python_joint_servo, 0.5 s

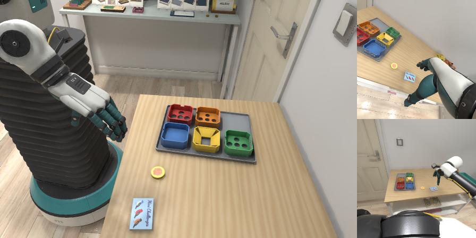R joints 6 76 123 60 -69 34, 456 -406 245, 0 0 -100, 100 0 0, 96, tips 15 -12 123, 21 106 124, 4 106 125, -13 107 122, -28 104 102. Torso joints 340. Base. Camera 698 -777 632, -11 74 -66, 98 19 4
arm.servo_j([0.096, 1.329, 2.147, 1.045, -1.204, 0.602])
arm.gripper.move(0.096)
arm.move_thumb(0.015, -0.012, 0.123)
arm.move_index(0.021, 0.106, 0.124)
arm.move_middle(0.004, 0.106, 0.125)
arm.move_ring(-0.013, 0.107, 0.122)
arm.move_little(-0.028, 0.104, 0.102)
torso.move(0.340)
base.move(0.000, 0.000, 0.000)

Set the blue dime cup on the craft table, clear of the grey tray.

arm.servo_j([0.086, 1.345, 2.150, 1.048, -1.189, 0.611])
base.move(-0.017, -0.052, 0.116)
